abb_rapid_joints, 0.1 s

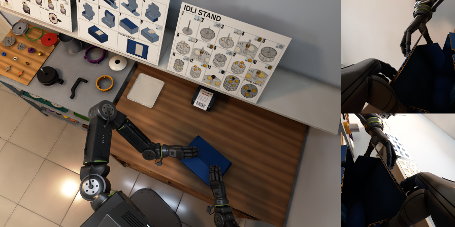R joints 81 58 -122 120 96 39 -62, 485 -84 941, 78 43 -45, 0 72 69, 78, tips 13 -5 105, 18 86 105, 3 84 105, -11 85 103, -23 83 88. L joints 91 51 -136 125 111 53 -73, 476 73 943, 82 -36 -45, -7 72 -69, 78, tips 13 6 105, 17 -85 105, 4 -84 105, -11 -84 102, -23 -83 88. Torso joints 704. Base. Camera 223 -40 2122, 25 26 -93, 71 -71 0
T_ROB_R: MoveAbsJ [81.4,58.3,-122.3,120.3,95.5,38.7,-61.6], vmax, fine, tool0;
T_ROB_R: g_MoveTo 78.0;
T_ROB_R: Set_thumb [13.0,-5.3,104.8];
T_ROB_R: Set_index [18.2,86.3,105.0];
T_ROB_R: Set_middle [3.2,84.1,105.5];
T_ROB_R: Set_ring [-10.8,84.8,102.5];
T_ROB_R: Set_little [-23.1,83.3,88.3];
T_ROB_L: MoveAbsJ [91.2,50.6,-136.5,124.9,110.7,53.4,-72.5], vmax, fine, tool0;
T_ROB_L: g_MoveTo 77.9;
T_ROB_L: Set_thumb [13.2,6.0,104.7];
T_ROB_L: Set_index [17.5,-84.7,105.1];
T_ROB_L: Set_middle [3.6,-84.3,105.0];
T_ROB_L: Set_ring [-10.9,-84.3,102.0];
T_ROB_L: Set_little [-23.0,-83.2,88.3];
Set_torso [704.5];
Set_base [0.0,0.0,0.0];

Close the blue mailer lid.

T_ROB_R: MoveAbsJ [82.2,59.5,-122.5,121.3,97.6,36.7,-62.0], vmax, fine, tool0;
T_ROB_R: g_MoveTo 80.6;
T_ROB_R: Set_thumb [15.0,-11.3,102.8];
T_ROB_R: Set_index [18.2,91.3,103.0];
T_ROB_R: Set_middle [3.2,90.1,105.5];
T_ROB_R: Set_ring [-10.8,89.8,102.5];
T_ROB_R: Set_little [-23.1,88.3,85.3];
T_ROB_L: MoveAbsJ [90.8,52.2,-135.0,126.7,113.9,51.2,-74.9], vmax, fine, tool0;
T_ROB_L: g_MoveTo 80.6;
T_ROB_L: Set_thumb [15.2,12.0,102.7];
T_ROB_L: Set_index [17.5,-88.7,104.1];
T_ROB_L: Set_middle [3.7,-89.3,105.0];
T_ROB_L: Set_ring [-10.9,-89.3,102.0];
T_ROB_L: Set_little [-24.0,-88.2,85.3];
Set_torso [703.5];
Set_base [-0.1,-0.2,0.0];
